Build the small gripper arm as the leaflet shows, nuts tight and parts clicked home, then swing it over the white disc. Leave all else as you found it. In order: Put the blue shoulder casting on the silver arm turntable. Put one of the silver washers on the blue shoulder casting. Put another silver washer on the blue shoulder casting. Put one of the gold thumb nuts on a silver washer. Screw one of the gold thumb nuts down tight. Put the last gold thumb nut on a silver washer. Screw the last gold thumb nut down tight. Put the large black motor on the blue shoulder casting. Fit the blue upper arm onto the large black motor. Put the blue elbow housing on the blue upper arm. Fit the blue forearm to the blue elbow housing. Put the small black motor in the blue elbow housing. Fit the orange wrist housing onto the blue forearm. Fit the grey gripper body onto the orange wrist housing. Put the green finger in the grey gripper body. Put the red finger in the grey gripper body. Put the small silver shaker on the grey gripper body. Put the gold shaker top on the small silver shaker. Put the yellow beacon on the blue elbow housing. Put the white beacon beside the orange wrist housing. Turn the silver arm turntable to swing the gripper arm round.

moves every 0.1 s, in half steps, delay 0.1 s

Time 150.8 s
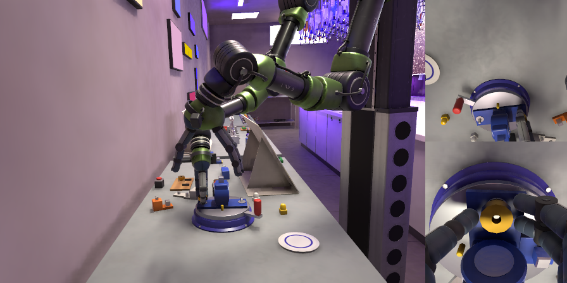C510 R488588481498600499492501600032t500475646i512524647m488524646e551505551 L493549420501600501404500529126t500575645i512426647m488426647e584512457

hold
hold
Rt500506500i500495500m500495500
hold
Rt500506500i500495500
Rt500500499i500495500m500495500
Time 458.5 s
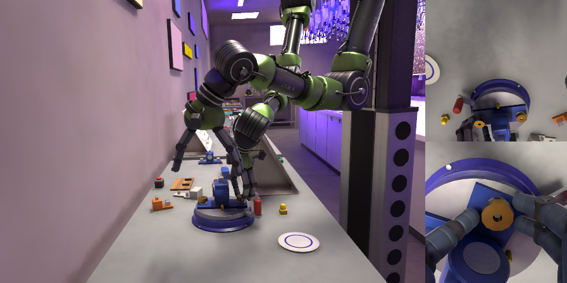C510 R518587480501600501546500411031t500475645i512523647m488524646e565504537 L494549420501600501404500529126t500575645i512426647m488426647e584512457

hold
hold
hold
Rt500504500i500495500m500496500
Rt500505500m500495500
Rt500505500i500495500
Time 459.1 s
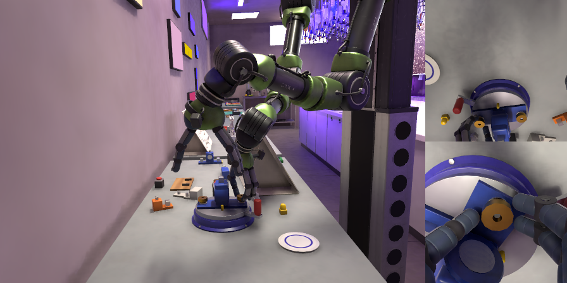C510 R518587480501600501553500415030t500476645i512523647m488523646e566505538 L493549420501600501404500529126t500575645i512426647m488426647e584511457

Rt500505500i500494500m500495500
R501498502500502500500t500500499i500495500m500501500
R502498501500516500500t500499500i500494500m500501500
R502498501500532500500t500505499i500497499m500496499
R502500501500544500500t500510497i500495497m500493498
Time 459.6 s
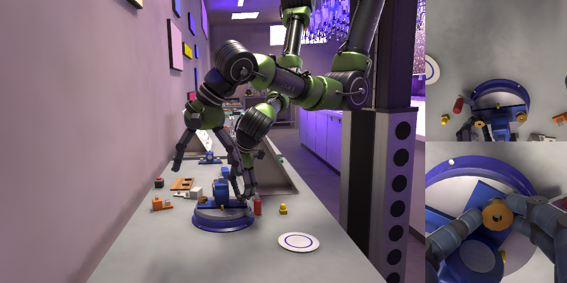C510 R518587480501600501551501414023t500479646i512517647m488521647e566504538 L494549420501600501404500529126t500575645i512426647m488426647e584512457

R501500504500548500500t500509497i500497498
R502500501500550500500t500507498m500496499
R502498501500550500500t500507498i500496499m500495499
R502498501500550500500t500508497i500495498m500494498
R501498504500550500500t500509497i500494498
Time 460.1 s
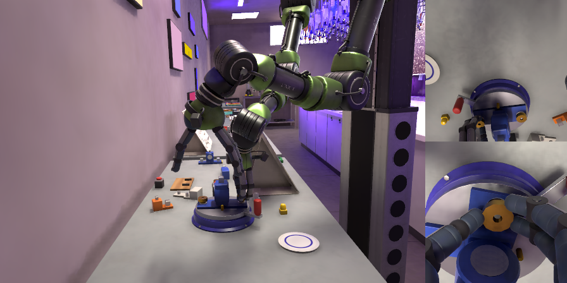C510 R519587480501600501521501402021t500480645i512516647m488520647e562500533 L493549420501600501404500529126t500575645i512426647m488426647e584511457

R501498504500550500500t500510497m500493498
R501498504500550500500i500493498
R501498504499550498500t500510497m500492498
R501498504498548499500t500511496i500492497
R501498504500534500500m500491497
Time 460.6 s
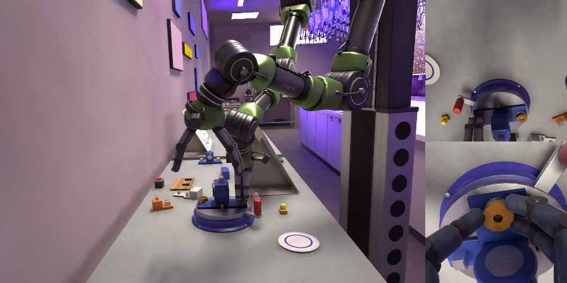C510 R519588480501600500482500402020t500481645i512516646m488520647e557496530 L494549420501600501404500529126t500575645i512426647m488426647e584512457

R501498504500518500500
hold
hold
hold
Rt500505499i500496499m500496499
Rt500501500i500499500m500499500
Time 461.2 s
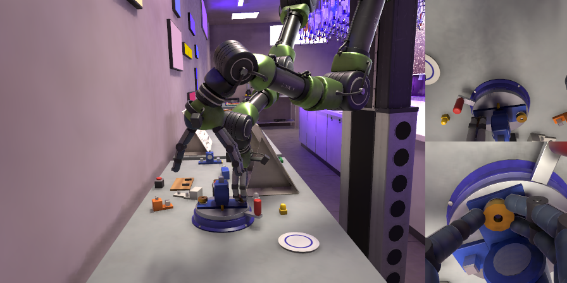C510 R519587480501600500471500404021t500481645i512517647m488520647e556495529 L494549420501600501404500529126t500575645i512426647m488426647e584512457

Rt500498500i500501500m500501500
Rt500497500i500503500m500503500
Rt500496500i500504500m500504500
hold
Rm500501500
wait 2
Ri500502500
R503498503500492500500
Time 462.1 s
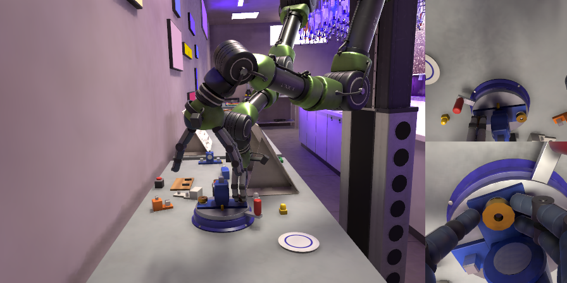C510 R518588480501600500471500404030t500476645i512522647m488524647e556495529 L493549420501600501404500529126t500575645i512426647m488426647e584512457

R501498504500476500500t500499500
R501498504500462500500
R501498504500454500500
R503500503500452500500
R503500503500450500500
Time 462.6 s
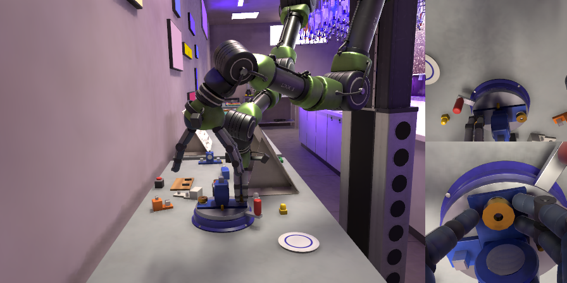C510 R518588480502600500494500400031t500475646i512523647m488524647e558497531 L493549420501600501404500529126t500575645i512426647m488426647e584512457

R502498501498450501500
R501498502501450502500
R501498502501450502500
R501498504501450502500
R501498504500450500500
